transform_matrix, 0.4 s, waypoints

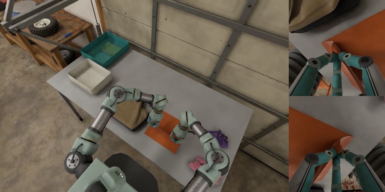R 502 -86 892, -28 0 -96, -96 1 28, 1, tips 0 -9 148, 4 5 148, -10 4 148. L 505 99 892, -29 0 -96, 96 -1 -29, 0, tips 0 13 146, 4 -3 146, -6 -3 146. Base. Camera 88 -130 1959, 45 33 -83, 58 -81 0
right matrix: -0.005 -0.959 -0.284 0.502 -1.000 0.005 -0.001 -0.086 0.002 0.284 -0.959 0.892; gripper: 0.001; thumb: 0.000 -0.009 0.148; index: 0.004 0.005 0.148; middle: -0.010 0.004 0.148
left matrix: 0.006 0.956 -0.294 0.505 1.000 -0.005 0.001 0.099 0.000 -0.294 -0.956 0.892; gripper: 0.000; thumb: 0.000 0.013 0.146; index: 0.004 -0.003 0.146; middle: -0.006 -0.003 0.146
base: 0.000 0.000 0.000

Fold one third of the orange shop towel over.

right matrix: -0.005 -0.938 -0.346 0.524 -1.000 0.007 -0.004 -0.085 0.006 0.346 -0.938 0.868; gripper: 0.000; thumb: 0.000 0.002 0.143; index: -0.009 -0.005 0.139; middle: 0.005 -0.003 0.140
left matrix: 0.006 0.936 -0.351 0.526 1.000 -0.005 0.003 0.099 0.001 -0.351 -0.936 0.868; thumb: 0.000 0.005 0.142; index: -0.004 0.003 0.140; middle: 0.003 0.002 0.140
